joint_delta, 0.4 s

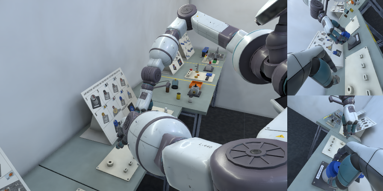R joints -40 128 35 122 97 -18 -10, 569 -166 84, -2 -1 -100, 42 91 -1, 54, tips 23 19 153, 34 92 154, 9 94 154. L joints 117 51 -115 118 56 -18 -2, 663 47 116, 46 -12 -88, -9 98 -18, 4, tips 22 -40 153, 24 -76 155, 8 -54 93. Torso joints 488. Camera 529 755 684, 5 -90 -44, -100 -6 2

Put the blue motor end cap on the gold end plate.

R500483508540170466919485t500525495i498488498m500489497 L502500502502500498501501t500500500i500501500m500500500 T499
